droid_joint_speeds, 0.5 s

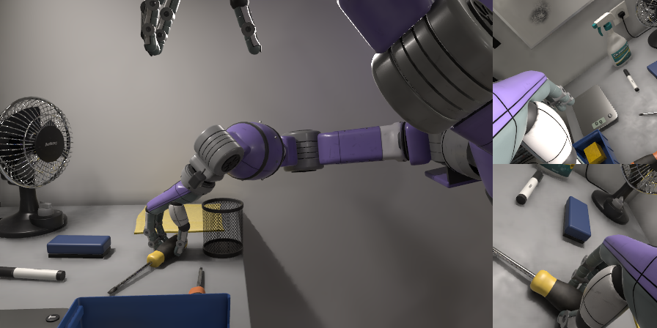R joints 109 31 -73 88 42 -91 75, 646 -145 20, 0 0 -100, 91 -41 0, 27, tips 16 24 124, 21 66 125, 4 66 125, -12 64 122. L joints 145 21 -53 72 66 -115 42, 557 111 384, 0 0 -100, -100 0 0, 96, tips 15 12 123, 21 -106 124, 4 -106 125, -13 -107 122. Torso joints 355. Camera 537 657 354, -5 -98 -21, -100 5 0

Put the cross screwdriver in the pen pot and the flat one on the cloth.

[0.19, 0.00, 0.04, -0.04, 0.15, -0.13, -0.09, 0.87, 0.000, 0.000, 0.000, 0.000, 0.000, 0.000, 0.000, 0.000, 0.000, 0.000, 0.000, 0.000, 0.00, 0.00, 0.00, 0.00, 0.00, 0.00, 0.00, 0.00, 0.000, 0.000, 0.000, 0.000, 0.000, 0.000, 0.000, 0.000, 0.000, 0.000, 0.000, 0.000, -0.001]
